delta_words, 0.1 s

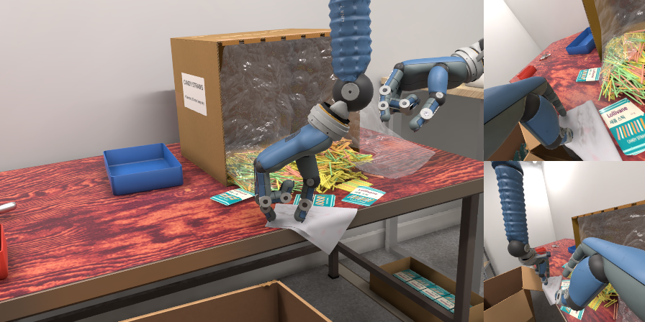R 366 267 1176, -48 68 -55, -86 -26 43, 24, tips 27 40 198, 28 110 200, 11 70 120, -19 65 106. L 73 445 1057, -2 100 0, 99 2 -13, 21, tips 26 -42 198, 28 -108 200, 11 -70 120, -19 -65 107. Camera 473, -2 29 96, 100 6 0

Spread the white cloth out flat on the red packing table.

R right 0 open 1t500500500i500501500m500500500r500500500 L down 1 tipaway 0t500500500i499499500m500500500r500500499
